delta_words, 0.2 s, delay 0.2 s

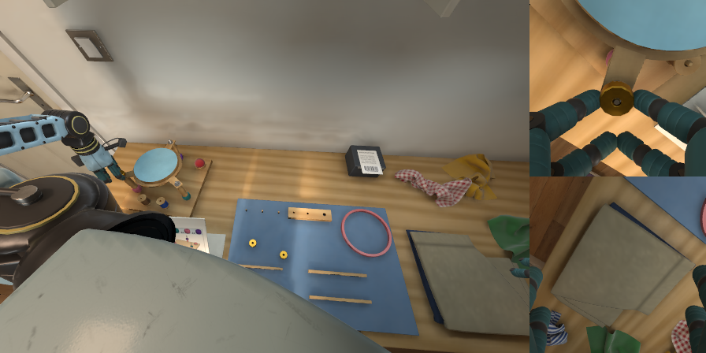R 543 425 6, 0 100 0, -52 0 85, 112, tips 19 -66 131, 19 66 131, -19 66 131, -19 -66 131. L -506 567 364, -7 100 -6, 62 -1 -78, 20, tips 19 18 130, 19 -19 130, -19 -7 127, -19 6 127. Base. Head 29 57. Camera 708, 0 84 54, 100 0 0

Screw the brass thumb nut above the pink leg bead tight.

R right 0i500500500r500500500 L left 4 away 12 cw 38 close 15t500493498i500514495m500501499r500498499 E500499
